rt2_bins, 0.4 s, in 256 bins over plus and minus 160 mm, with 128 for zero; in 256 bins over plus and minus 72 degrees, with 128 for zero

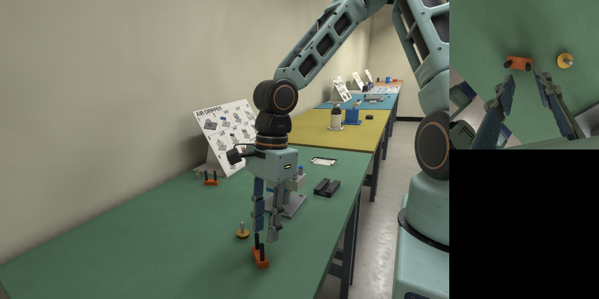R 334 81 72, 4 11 -99, 93 -37 0, 36. Base. Camera 115 488 400, 58 -76 -30, -80 -59 -8

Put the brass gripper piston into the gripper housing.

0 137 124 141 125 129 129 188 128 128 128
